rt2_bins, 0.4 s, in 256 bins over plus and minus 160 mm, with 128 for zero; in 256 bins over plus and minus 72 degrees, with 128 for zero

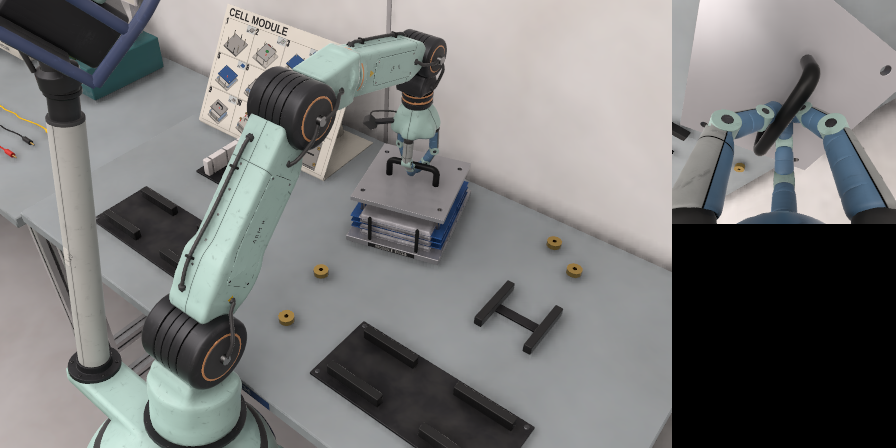R 552 18 136, -1 -1 -100, 96 29 -1, 0, tips 0 -10 146, 4 3 146, -6 4 146. Base. Camera -400 -621 991, 56 50 -66, 65 -76 -2

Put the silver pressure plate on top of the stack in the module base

0 128 128 122 128 128 128 205 128 128 128 128 128 128 128 128 128 128 128 128
